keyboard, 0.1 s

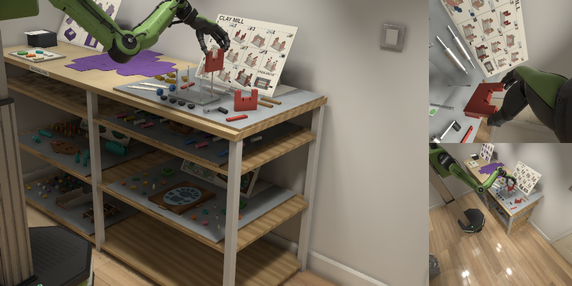R 18 434 1959, 44 79 -43, 70 0 71, 80, tips 16 -1 125, 21 96 125, 4 93 125, -12 89 122. Base. Camera 652, 1 38 92, 100 -3 0

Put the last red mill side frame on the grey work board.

> d19 f13 s5 i1 e1 x18 thumb 0 6 -1 index 0 -3 0 middle 0 -2 0
